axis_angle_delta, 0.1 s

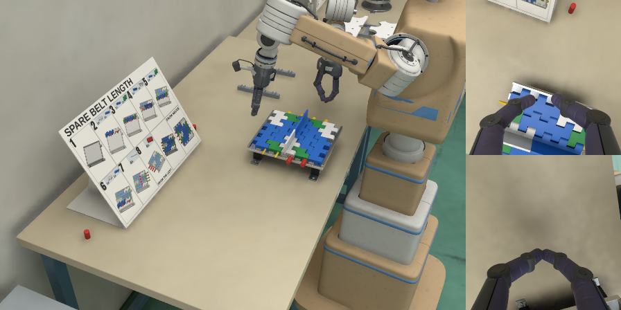R 288 -34 923, 0 2 -100, -95 30 0, 0, tips 0 -8 146, 0 4 147. L 404 254 1006, 15 8 -99, 46 -89 0, 21, tips 0 19 146, 0 -19 146. Base. Camera -189 1399 1830, 40 -68 -61, -87 -50 0

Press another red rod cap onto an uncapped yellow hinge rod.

right position: 0.0 0.0 0.0; rotation: -0.85 0.52 0.08 0.1; thumb: 0.0 0.6 -0.2; index: 0.0 -0.9 -0.4
left position: 0.0 0.0 0.0; rotation: -0.93 -0.32 -0.17 0.1; gripper: 2.1; thumb: 0.0 0.0 0.0; index: 0.0 0.0 0.0
base: 0.0 0.0 0.0
